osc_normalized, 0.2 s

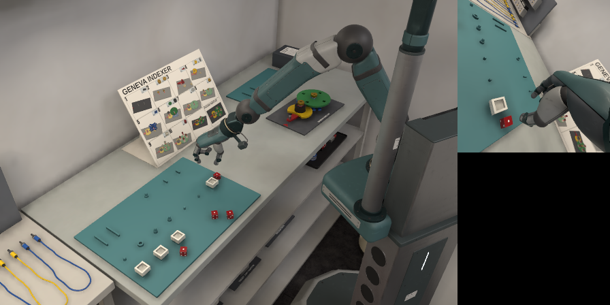R 375 481 80, 13 3 -99, 45 89 9, 26, tips 15 18 125, 15 75 125, 6 43 74. Base. Camera -681 885 960, 73 -33 -60, -42 -91 -1

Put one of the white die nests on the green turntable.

[-0.210, 0.223, -0.011, -0.026, -0.053, 0.193, 0.47, 0.000, 0.000, 0.000, 0.000, 0.000, 0.000, 0.000, 0.000, 0.000, 0.000, 0.000, 0.000]
